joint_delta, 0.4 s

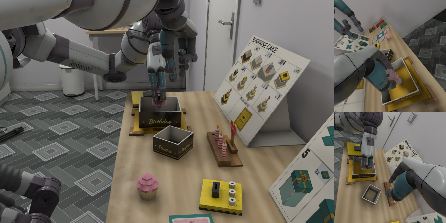R joints -12 116 65 124 105 -55 10, 625 -181 1024, 0 0 -100, 67 74 0, 13, tips 21 35 153, 23 82 155, 9 54 93. L joints 91 36 -41 122 87 -90 -21, 593 31 889, 5 0 -100, 3 100 1, 39, tips 21 -26 153, 30 -84 154, 6 -87 154. Torso joints 271. Base. Camera 487 -912 1239, 14 91 -40, 99 -15 0

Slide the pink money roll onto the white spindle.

R500500500500500500500499t501500500i500500500m499500500 L497501499501497502497485t501492499i500504499m500504499
